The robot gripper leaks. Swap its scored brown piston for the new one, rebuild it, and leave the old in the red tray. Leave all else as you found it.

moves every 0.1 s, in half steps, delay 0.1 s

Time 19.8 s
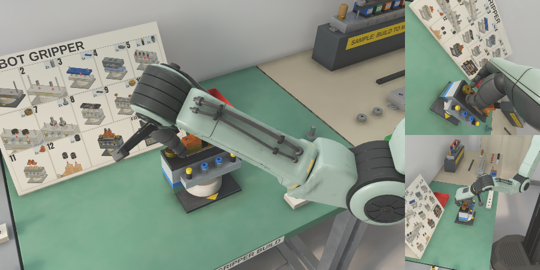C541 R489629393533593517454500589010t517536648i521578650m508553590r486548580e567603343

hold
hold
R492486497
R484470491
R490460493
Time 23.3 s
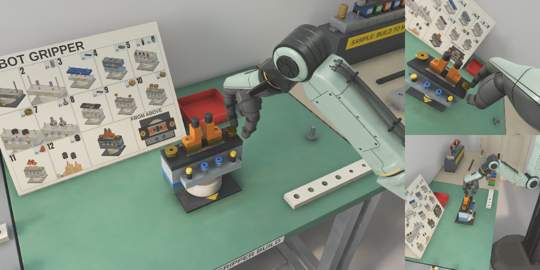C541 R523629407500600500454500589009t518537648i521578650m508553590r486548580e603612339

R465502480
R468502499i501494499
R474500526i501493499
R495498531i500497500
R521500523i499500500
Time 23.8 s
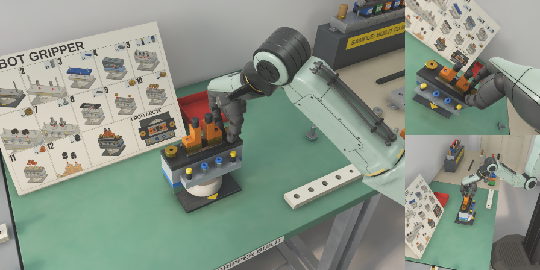C541 R514629407500600500453500589014t519532649i521577650m508552590r486548580e597611343

R531500525t499504499i500501500
R532500531t495506499i500501500
R531500505t495511498
R529500467t497512498
R507500460t500505499
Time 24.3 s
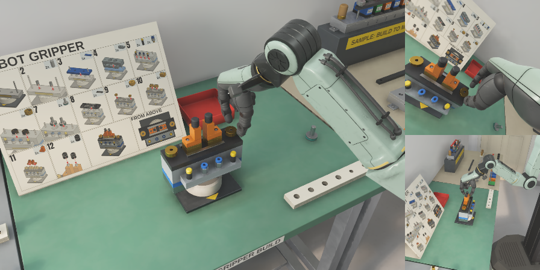C541 R522629410500600499454500589011t519535649i521577650m508553590r486548580e603612340

R479498477t501499500
R466500485
R465502480
R470502498i501494499
R474500526t500499500
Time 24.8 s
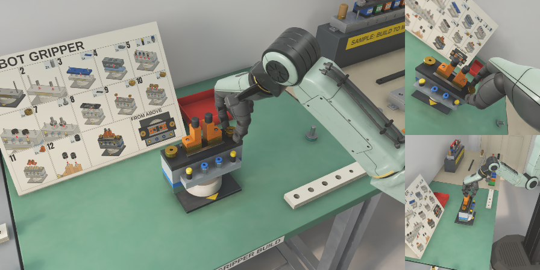C541 R517629404500600500454500589013t519535648i520583651m508553590r486548580e601612340

R495498534
R521500523i499500500
R532500524i500501500
R531500533t495506499
R527500517t494510498
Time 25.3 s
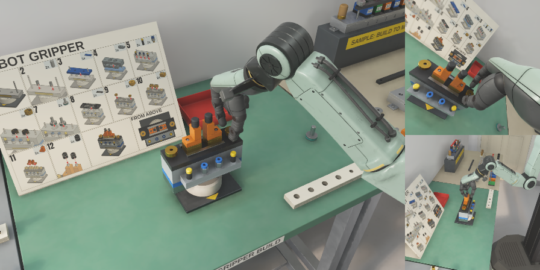C541 R517629409500600499453501588019t524526650i520577650m508552590r486548580e599612343

R522500491t497512498
R513500482
R505500489t501500500
Rt501498501
Rt501497501
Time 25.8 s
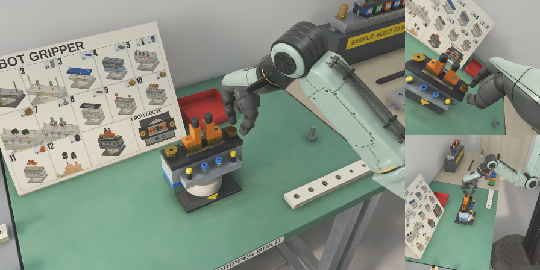C541 R522629410500600500454500589009t518537648i521578650m508553590r486548580e602612341

hold
hold
R506498485
R507498473
R491500478
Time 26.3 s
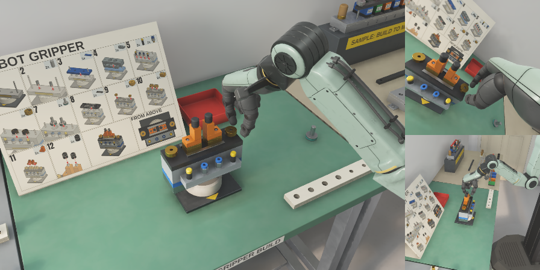C541 R523629408500600500454500589011t519535649i521578650m508553590r486548580e604612339

R471500489
R463500486i500499500
R465502480
R469502502i501494499
R476500529i501493499
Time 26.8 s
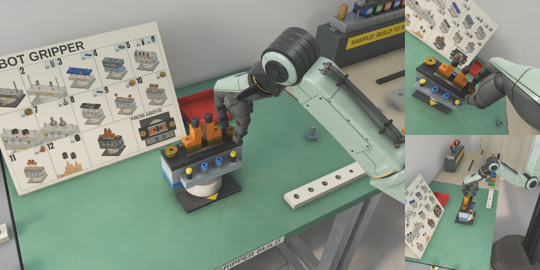C541 R517629404500600500454500589014t519535649i520583651m508553590r486548580e601612340

R501498533i500497500
R523500522i499500500
R532500524i500501500
R531500528t494507498i500501500
R530500500t494511498
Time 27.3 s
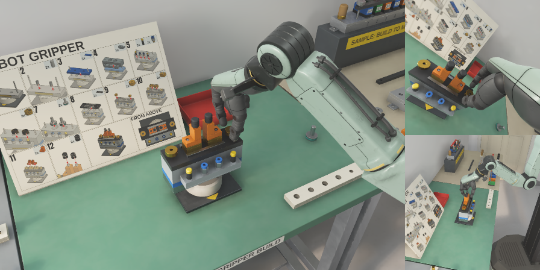C541 R518629410500600499453501588019t524526650i521577650m508552590r486548580e599612343

R526500465t497511498
R503500462t500504499
R477498478t502499500
R466500482t502497501
R466502482t501497501
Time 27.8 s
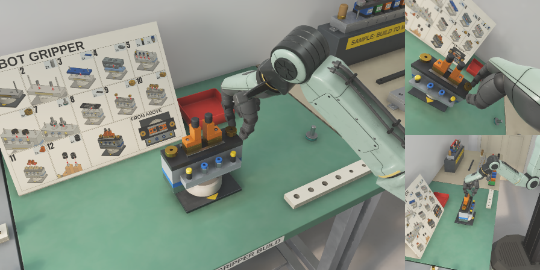C541 R521629406500600500454500589011t518537648i520582651m508553590r486548580e602612340

R469502505i501493498
R478500531i501493498
R500498530i500498500
R523500519i500501501
R531502525t498505499
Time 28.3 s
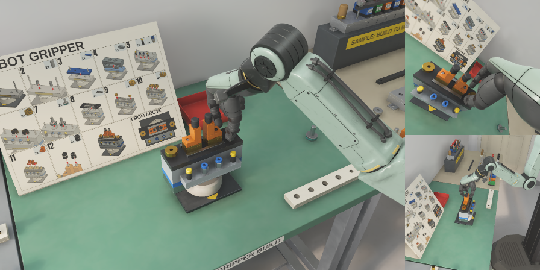C541 R515629408500600499453501588015t521530650i521576649m508552590r486548580e597611343

R531500528t495507498
R531500498t495511498
R526498465t497511498
R502500464t500503500
R477500481t501499500
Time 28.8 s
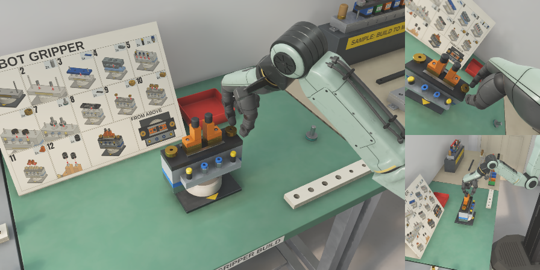C541 R523629408500600500454500589010t518536648i521578650m508552590r486548580e603612340

R466500482t501497500
R467502481i501496499
R469502505i501493498
R476500529i501493498
R500498530t501500501i500498500
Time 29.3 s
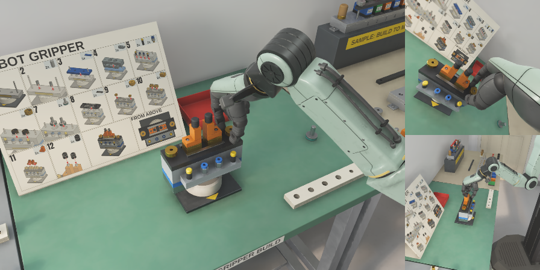C541 R515629405500600500454500589012t519535648i521579650m508552590r486548580e599612341

R525500521i500501500
R531502525
R530502530t495507499
R531500498t494511498
R527498463t497511498
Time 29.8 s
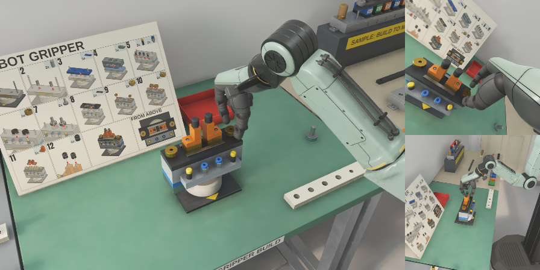C541 R520629411500600499453501589019t521527650i521577650m508553590r486548580e599612343

R503500462t499504499
R475500479t501499500
R465500484i500499500
R466502482t501497500
R468502504i501493499
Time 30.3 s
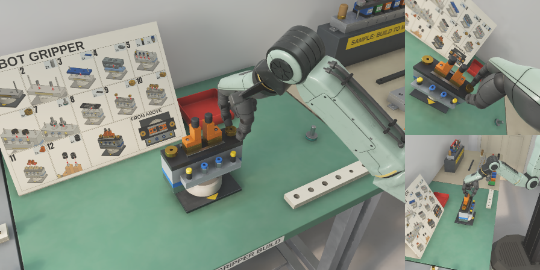C541 R519629405500600500454500589013t519536649i520583650m508553590r486548580e601612340

R476500529i501493499
R502498531i500498500
R525500521
R531500525t498505499i500501500
R529500531t495507499
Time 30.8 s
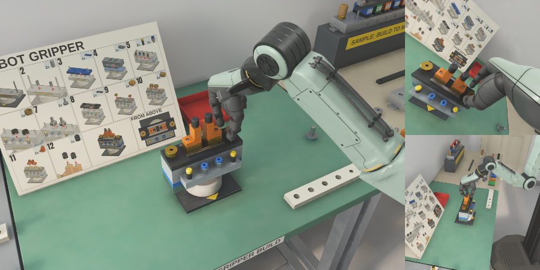C541 R516629408500600499453501588017t524529649i521577650m508552590r486548580e598611343

R526500512t495511498
R521500488t497512498
R513500482t499505499
Rt501499500
Rt502497501
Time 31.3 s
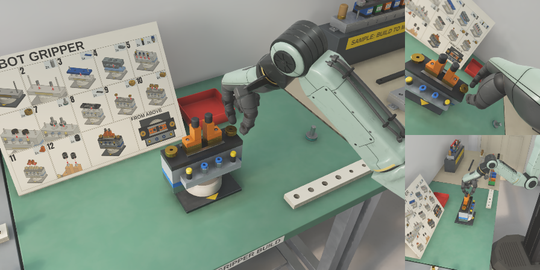C541 R522629410500600500454500589008t518538648i521577650m508552590r486548580e602612341

hold
hold
hold
R505500486
R506500475
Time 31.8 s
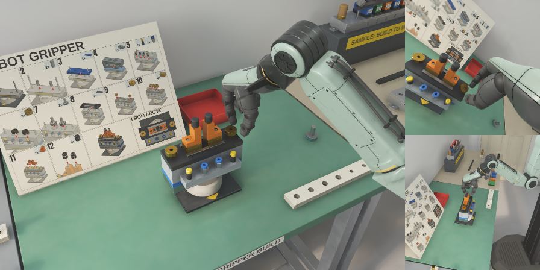C541 R522629410500600500454500589011t519535649i521577650m508552590r486548580e602612341

R491500478
R471500489
R463500486i500499500
R464502481
R469500502i501494500
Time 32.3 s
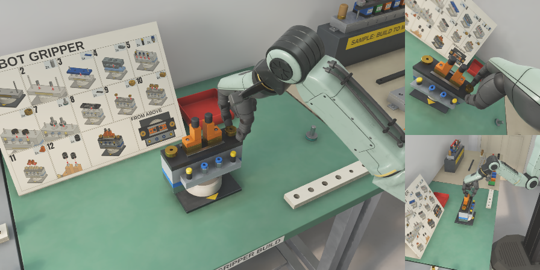C541 R519629405500600500454500589014t519535649i520582651m508553590r486548580e601612340

R477500528i501493499
R501500533i500498500
R523500522
R531500525t497504499i499502500
R531500528t494506499i500501500
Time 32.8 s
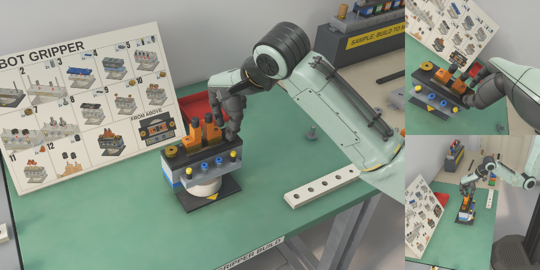C541 R517629409500600499453501588018t525528650i521577650m508552590r486548580e598611343

R533500499t493511498
R528500466t496511498
R502500464t499504499
R475498479t501499500
R466500482
